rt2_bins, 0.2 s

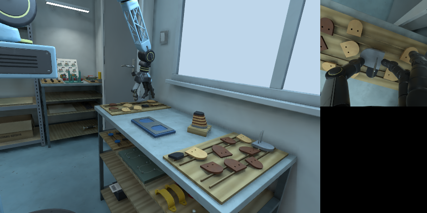R 686 358 71, -3 15 -99, 96 28 1, 45, tips 0 -37 175, 30 103 173, 0 31 177, -30 103 173. Base. Camera 134 -631 307, 57 78 -25, 81 -58 7

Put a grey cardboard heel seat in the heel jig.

0 120 108 136 125 128 126 204 128 128 128 128 126 128 128 128 128 128 127 128 128 128 128
